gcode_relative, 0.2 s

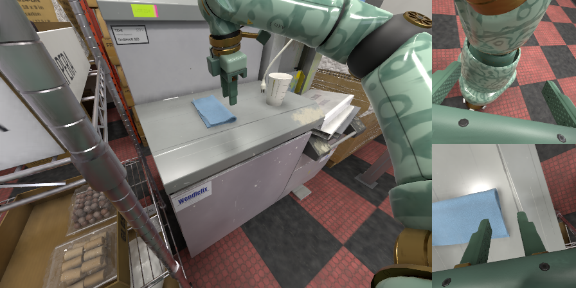R 612 -288 959, 11 -21 -97, -98 15 -14, 36. L 152 355 874, -38 -75 -53, -91 40 9, 110. Camera 270 -43 1124, 67 -39 -63, -51 -86 0

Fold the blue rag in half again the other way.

T1 G91 G1 X11.0 Y-1.5 Z-30.3 A0.2 B-0.1 C0.0 S35.7
